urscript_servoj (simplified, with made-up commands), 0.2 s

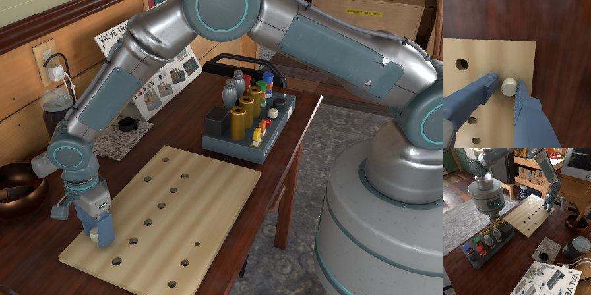R joints -38 58 82 -5 37 134, 554 392 30, 7 -1 -100, 100 -4 7, 36. Torso joints 184. Camera -32 693 696, 48 -64 -59, -80 -60 0
servoj([-0.6627, 1.0039, 1.4307, -0.0846, 0.6502, 2.3396])
rq_move(154)
set_torso([0.184])

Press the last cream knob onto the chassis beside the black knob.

servoj([-0.6630, 1.0006, 1.4383, -0.0865, 0.6387, 2.3420])
rq_move(255)
